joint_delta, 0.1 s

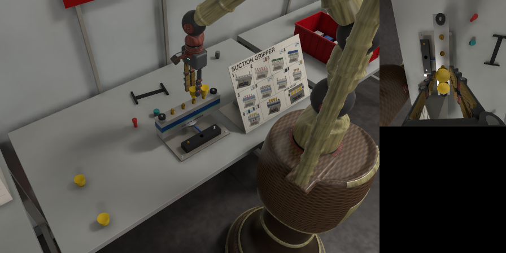R joints -18 -1 33 101 0 46 116, 490 153 220, 0 0 -100, 99 -13 0, 37. Torso joints 284. Base. Camera -195 831 1018, 50 -48 -72, -70 -72 -1

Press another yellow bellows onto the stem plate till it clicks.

R496502504501491491510487 B500500500
